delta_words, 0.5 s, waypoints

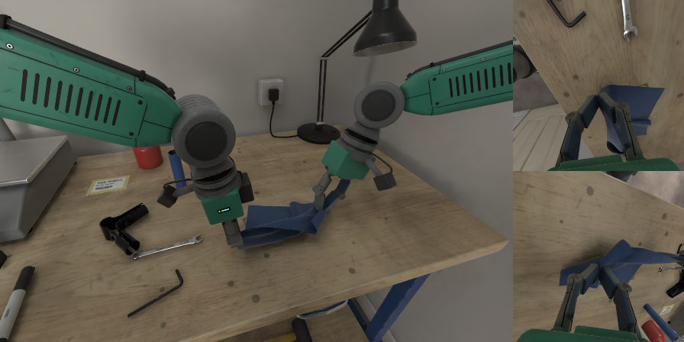R 138 334 359, -31 95 -10, -92 -32 -23, 3. L -39 335 273, 14 99 4, -24 -1 97, 3. Base. Head -14 34. Camera 1306, 0 57 82, 100 0 0

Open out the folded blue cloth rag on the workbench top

R right 13 down 41 near 49 tipaway 1 cw 1 tipleft 1 close 3 L right 13 down 42 near 50 tipaway 0 close 3 B500500500
